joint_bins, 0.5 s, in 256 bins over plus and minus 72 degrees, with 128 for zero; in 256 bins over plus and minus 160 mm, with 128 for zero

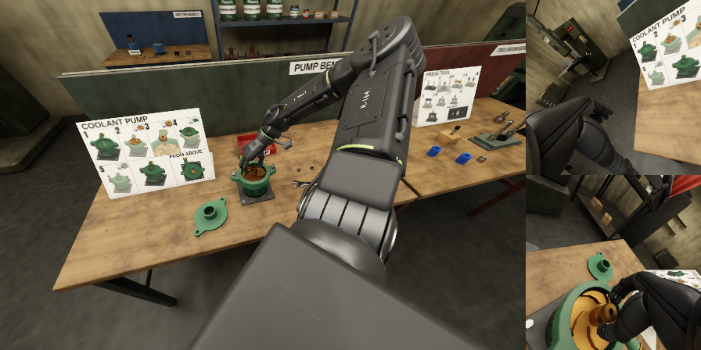R joints -11 116 -29 106 -14 35 75, 387 -425 134, 8 -4 -100, 47 88 0, 39, tips 12 14 105, 20 65 105, 5 65 105, -8 34 55, -18 32 50. L joints 104 37 -91 105 68 -81 69, 559 102 305, 0 0 -100, -100 0 0, 81, tips 13 10 103, 18 -89 104, 3 -90 105, -11 -90 102, -24 -88 86. Torso joints 749. Base. Head -56 48. Camera 98 -67 598, 38 -56 -74, -83 -56 0

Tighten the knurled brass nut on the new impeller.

97 120 169 110 107 170 91 117 128 130 128 128 126 128 128 127 128 128 128 128 128 128 128 128 128 128 128 128 128 128 255 128 128 128 128 128 128 128 128 128 128 128 128 128 128 128 128 128 128 128 128 128
